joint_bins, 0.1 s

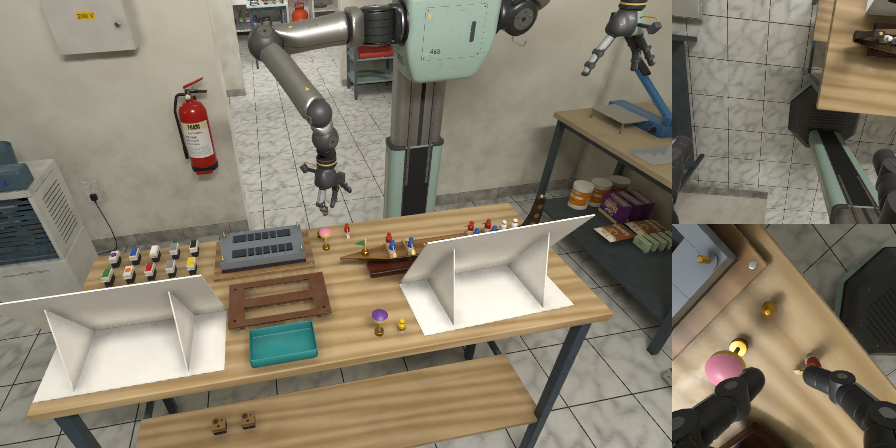R joints 93 85 -125 116 -60 -13 -24, 336 -453 118, 0 0 -100, -78 63 0, 27, tips 0 -23 145, 23 103 129, 0 21 146, -23 102 129. L joints -7 142 17 121 -61 45 -125, 418 341 497, 0 0 -100, 0 -100 0, 126, tips 0 76 145, 23 -102 129, 0 -74 147, -23 -102 129. Torso joints 910. Base. Camera 1442 -634 850, -80 15 -58, 20 98 -3

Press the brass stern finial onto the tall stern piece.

125 128 127 123 134 129 122 55 128 128 128 128 128 128 128 128 128 128 128 128 128 128 128 128 128 128 128 255 128 128 128 128 128 128 128 128 128 128 128 128 128 128 128 128
